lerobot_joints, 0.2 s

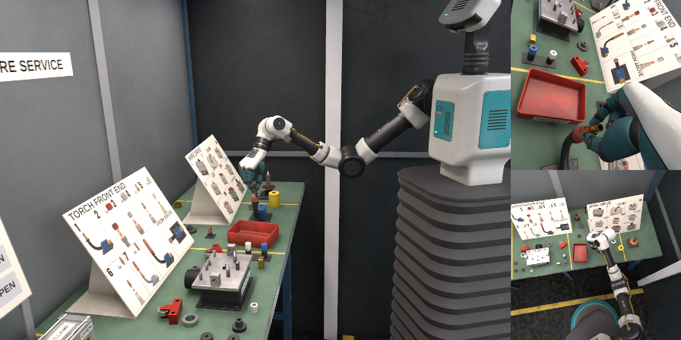R joints 38 20 86 41 -94 -31, 580 -299 153, -1 0 -100, 81 59 -1, 2, tips 14 34 124, 16 58 125, 6 44 70, -10 40 62, -21 39 55. Torso joints 456. Base. Camera 776 1044 600, -14 -95 -27, -99 16 -4
{"j1.pos": 38.3, "j2.pos": 19.9, "j3.pos": 85.6, "j4.pos": 40.5, "j5.pos": -93.6, "j6.pos": -30.6, "grip.pos": 2, "thumb_x.pos": 14.2, "thumb_y.pos": 34.2, "thumb_z.pos": 123.6, "index_x.pos": 15.8, "index_y.pos": 58.2, "index_z.pos": 124.9, "middle_x.pos": 6.3, "middle_y.pos": 43.9, "middle_z.pos": 69.8, "ring_x.pos": -9.8, "ring_y.pos": 39.9, "ring_z.pos": 61.7, "little_x.pos": -20.5, "little_y.pos": 39.0, "little_z.pos": 55.2, "t1.pos": 456.4, "forward.pos": 0.0, "left.pos": 0.0, "turn_left.pos": 0.0}

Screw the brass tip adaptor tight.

{"j1.pos": 33.6, "j2.pos": 14.1, "j3.pos": 93.0, "j4.pos": 19.3, "j5.pos": -90.0, "j6.pos": -6.4, "grip.pos": 0, "thumb_x.pos": 16.1, "thumb_y.pos": 45.9, "thumb_z.pos": 119.9, "index_x.pos": 17.7, "index_y.pos": 45.1, "index_z.pos": 120.2, "middle_x.pos": 6.3, "middle_y.pos": 43.9, "middle_z.pos": 66.9, "ring_x.pos": -9.8, "ring_y.pos": 39.9, "ring_z.pos": 58.7, "little_x.pos": -20.3, "little_y.pos": 38.9, "little_z.pos": 54.0, "t1.pos": 456.4, "forward.pos": -0.1, "left.pos": -0.1, "turn_left.pos": 0.0}
